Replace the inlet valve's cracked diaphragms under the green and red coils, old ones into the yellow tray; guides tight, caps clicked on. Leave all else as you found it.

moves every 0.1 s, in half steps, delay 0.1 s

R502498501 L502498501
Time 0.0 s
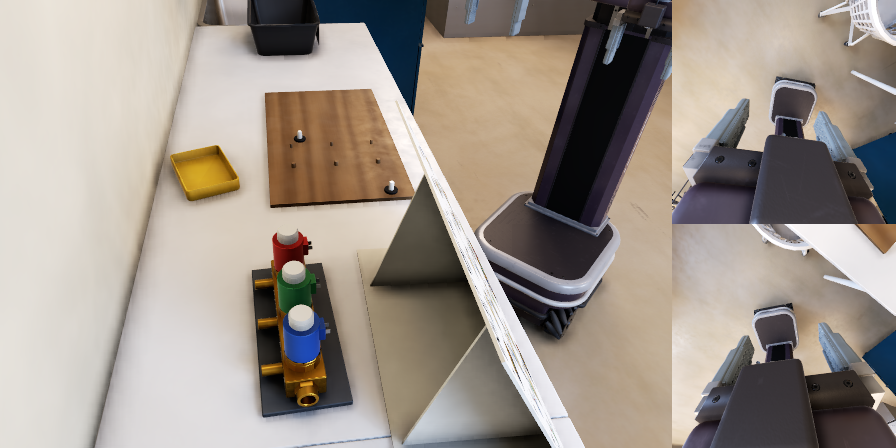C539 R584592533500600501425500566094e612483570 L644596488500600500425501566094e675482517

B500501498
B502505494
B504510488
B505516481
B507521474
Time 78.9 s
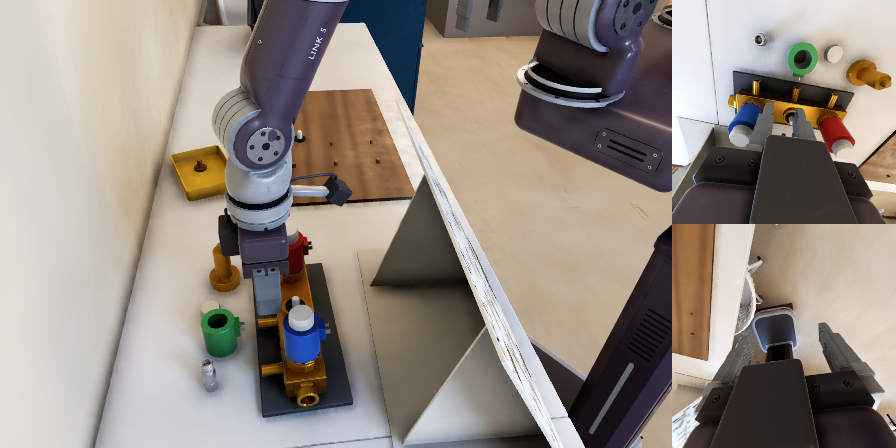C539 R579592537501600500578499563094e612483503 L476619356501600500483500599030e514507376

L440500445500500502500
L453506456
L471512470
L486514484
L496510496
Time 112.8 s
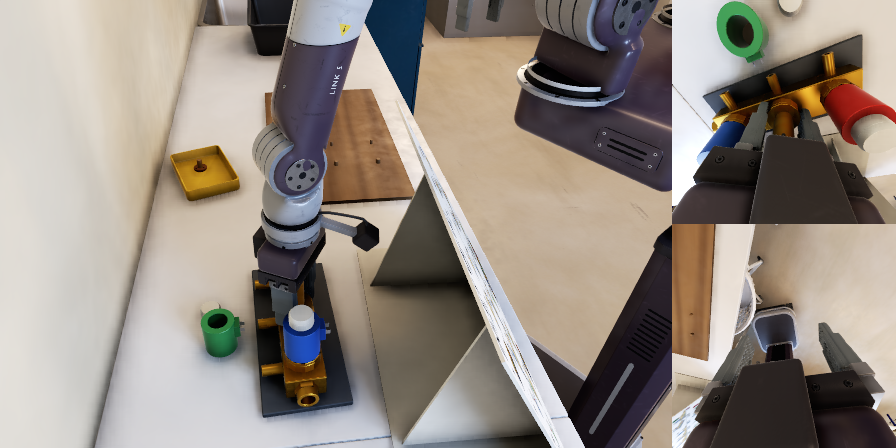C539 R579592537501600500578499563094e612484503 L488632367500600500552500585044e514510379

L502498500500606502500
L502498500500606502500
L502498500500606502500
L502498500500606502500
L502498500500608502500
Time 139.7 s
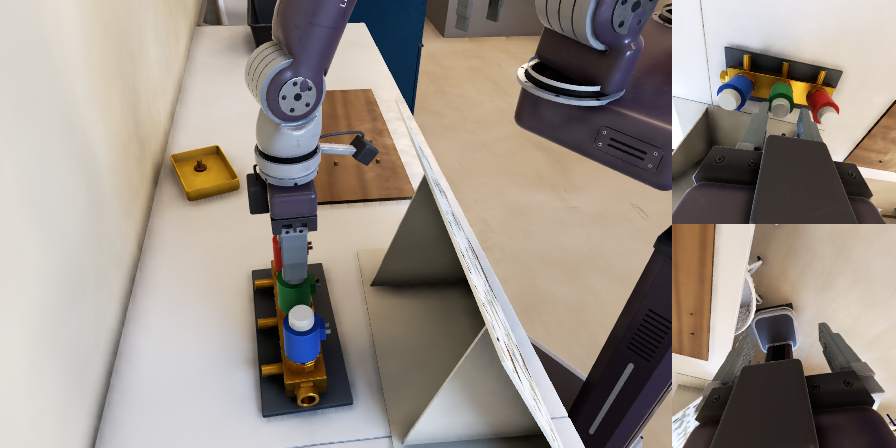C539 R579592537501600500578499563094e612484503 L487610370500600500482500598042e522494385

L492492568
L492496566
L494496552
L496498534
L500498520
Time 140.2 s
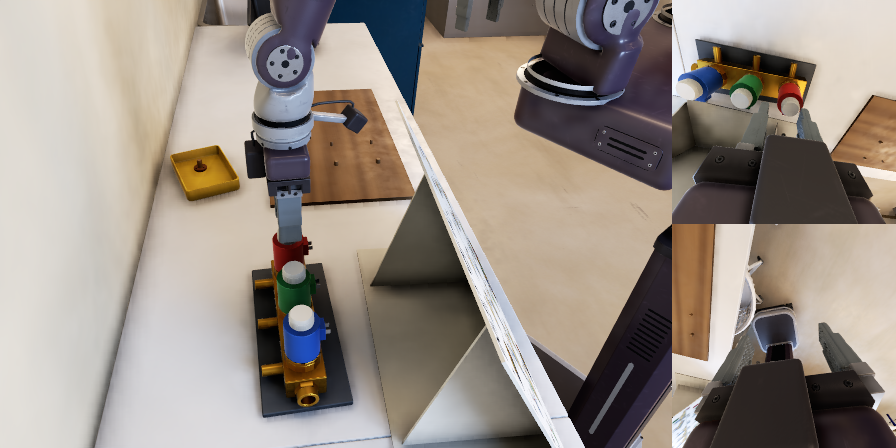C539 R579592537501600500578499563094e612484503 L484609384500600499482501598042e521492394

hold
hold
hold
hold
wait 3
L502512500
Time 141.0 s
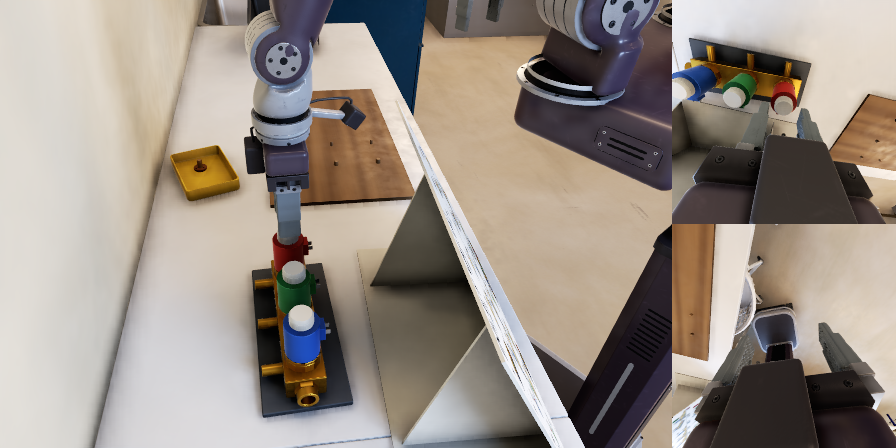C539 R579592537501600500578499563094e612484503 L484609385500600500483500598042e520492394

L502524500
L502528500
L502520498
L504510498
L504502500500500502500
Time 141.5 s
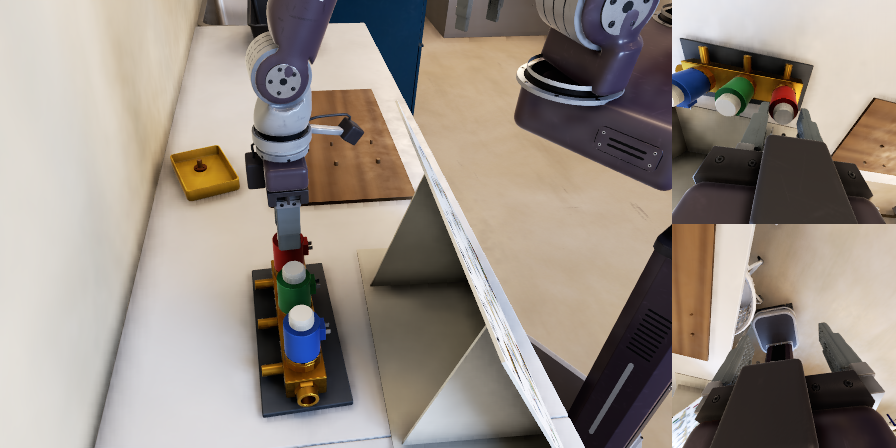C539 R579592537501600500578499563094e612484503 L484615385500600500483500598042e518496394

L504498500
hold
hold
L502498500500500500476
hold
hold
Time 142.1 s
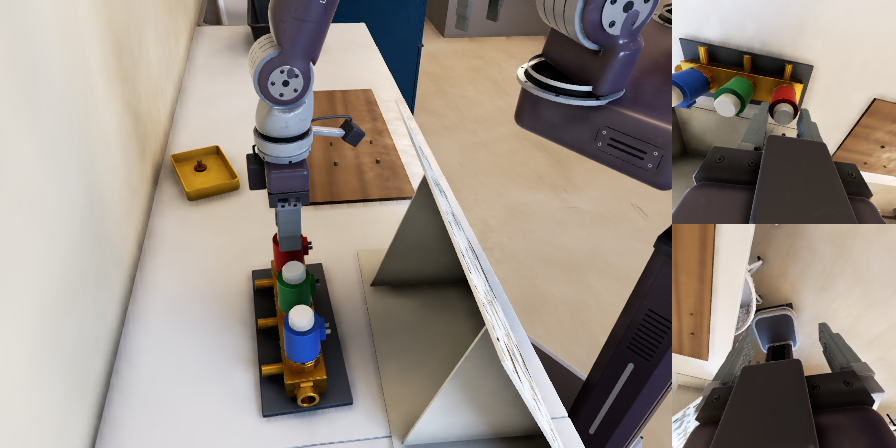C539 R579592537501600500578499563094e612484503 L484615385500600500483500598028e518496394

hold
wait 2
L504490500
L502480500
L500464500
L494458501
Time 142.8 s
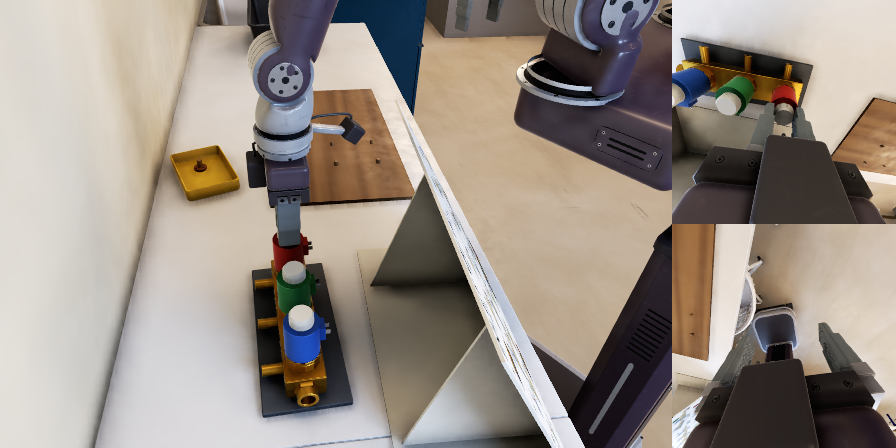C539 R579592537501600500578499563094e612484503 L484613386500600500483500598028e519494394

L473468503
L449488504
L427518506
L419542507
L429568506
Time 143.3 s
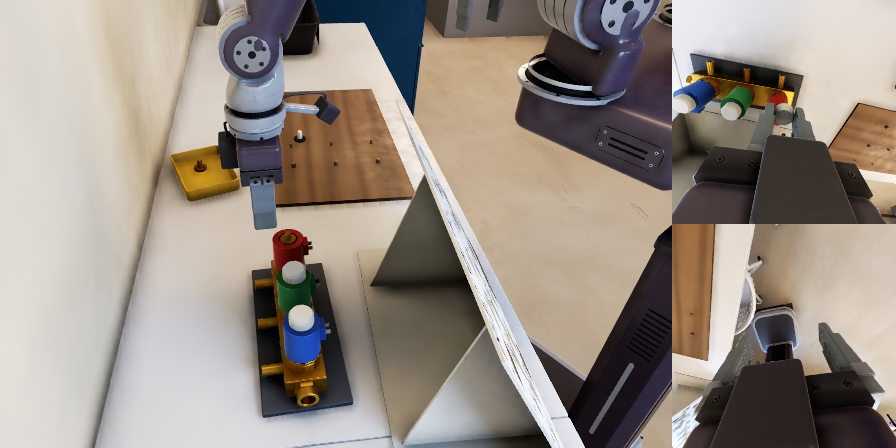C539 R579592537501600500578499563094e612484503 L472611387501600500482501598028e513500395

L445584506
L465596504
L480596502
L492584501
L498566500
